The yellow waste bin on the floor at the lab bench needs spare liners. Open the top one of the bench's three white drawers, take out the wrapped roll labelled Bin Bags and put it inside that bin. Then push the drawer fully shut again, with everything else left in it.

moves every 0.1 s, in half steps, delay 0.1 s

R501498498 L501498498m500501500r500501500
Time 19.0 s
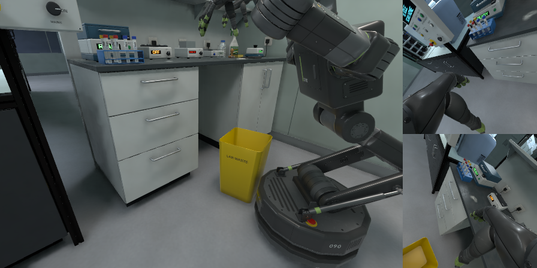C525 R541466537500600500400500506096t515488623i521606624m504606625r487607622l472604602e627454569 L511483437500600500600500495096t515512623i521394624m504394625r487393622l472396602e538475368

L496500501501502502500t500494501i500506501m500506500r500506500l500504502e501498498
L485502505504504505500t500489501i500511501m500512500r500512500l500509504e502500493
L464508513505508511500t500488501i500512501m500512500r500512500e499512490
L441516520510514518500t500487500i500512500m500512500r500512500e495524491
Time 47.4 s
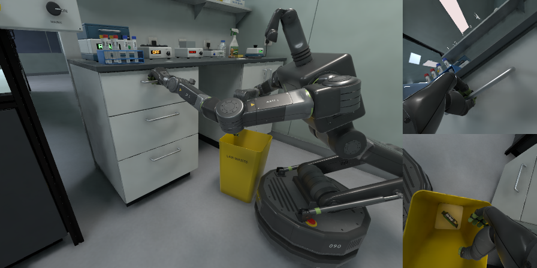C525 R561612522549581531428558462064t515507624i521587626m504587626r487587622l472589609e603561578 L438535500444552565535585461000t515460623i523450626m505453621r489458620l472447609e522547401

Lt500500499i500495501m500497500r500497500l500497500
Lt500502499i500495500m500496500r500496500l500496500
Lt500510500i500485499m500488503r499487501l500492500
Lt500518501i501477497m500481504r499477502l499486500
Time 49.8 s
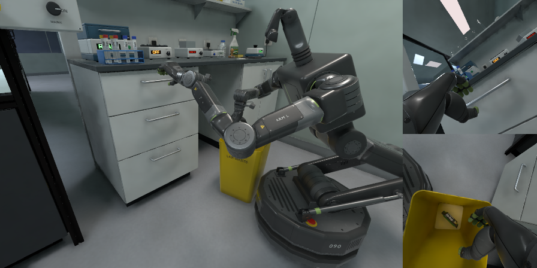C525 R561612522549581531428558462064t515507624i521587626m504587626r487587622l472589609e603560578 L456528480445553565535585461037t515479625i521427625m504427625r488427621l472425609e527561381

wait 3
L503494497
hold
L503494497
hold
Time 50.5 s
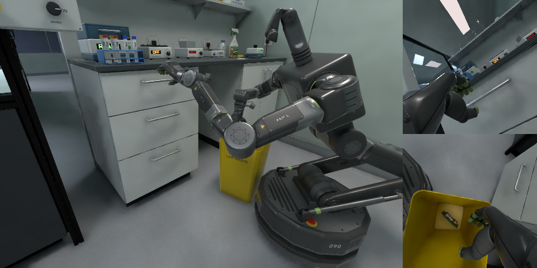C525 R561612522549581531428558462064t515507624i521587626m504587626r487587622l472589609e603560578 L457528480445553565535585461037t515479625i521427625m504427625r488427621l472425609e527560380

hold
hold
hold
hold
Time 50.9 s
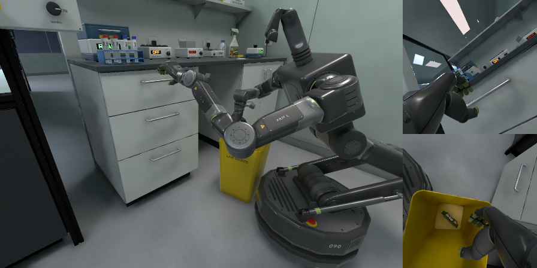C525 R561612522549581531428558462064t515507624i521587626m504587626r487587622l472589609e603560578 L457527480445553565535585461037t515479625i521427625m504427625r488427621l472425609e527560380

hold
hold
hold
hold
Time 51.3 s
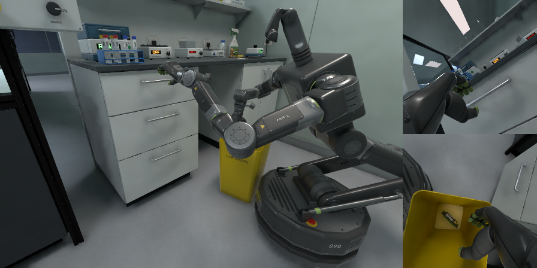C525 R561612522549581531428558462064t515507624i521587626m504587626r487587622l472589609e603560578 L457527480445553565535585461037t515479625i521427625m504427625r488427621l472425609e527560380

done
